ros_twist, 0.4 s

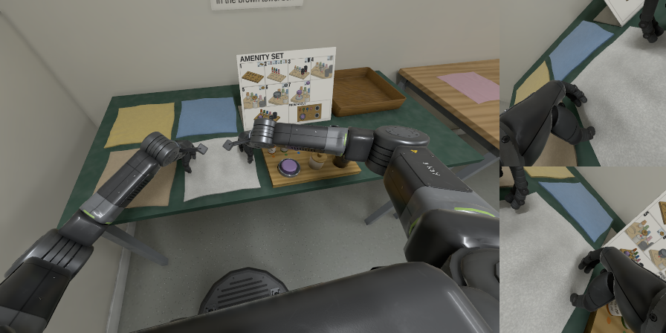R 544 -106 35, 0 0 -100, 99 16 0, 50, tips 15 14 124, 24 79 125, 6 79 125, -10 40 66, -21 39 59. L 547 109 34, 0 0 -100, -99 16 0, 49, tips 15 -15 124, 24 -79 126, 6 -79 125, -10 -40 66, -21 -39 60. Base. Head -12 52. Camera 74 -16 595, 59 -13 -80, -21 -98 0

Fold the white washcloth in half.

right_twist: {linear: {x: 0.000, y: 0.003, z: -0.010}, angular: {x: 0.00, y: 0.00, z: 0.00}}
right_gripper: {position: 0.050}
right_thumb: {thumb_x: 0.000, thumb_y: 0.000, thumb_z: 0.000}
right_index: {index_x: 0.000, index_y: 0.000, index_z: 0.000}
right_middle: {middle_x: 0.000, middle_y: 0.000, middle_z: 0.000}
right_ring: {ring_x: 0.000, ring_y: 0.000, ring_z: 0.000}
right_little: {little_x: 0.000, little_y: 0.000, little_z: 0.000}
left_twist: {linear: {x: -0.001, y: 0.001, z: -0.009}, angular: {x: 0.00, y: 0.01, z: 0.00}}
left_gripper: {position: 0.050}
left_thumb: {thumb_x: 0.000, thumb_y: 0.000, thumb_z: 0.000}
left_index: {index_x: 0.000, index_y: 0.000, index_z: 0.000}
left_middle: {middle_x: 0.000, middle_y: 0.000, middle_z: 0.000}
left_ring: {ring_x: 0.000, ring_y: 0.000, ring_z: 0.000}
left_little: {little_x: 0.000, little_y: 0.000, little_z: 0.000}
cmd_vel: {linear: {x: 0.000, y: 0.000}, angular: {z: 0.000}}
head: {pan: 0.00, tilt: 0.00}
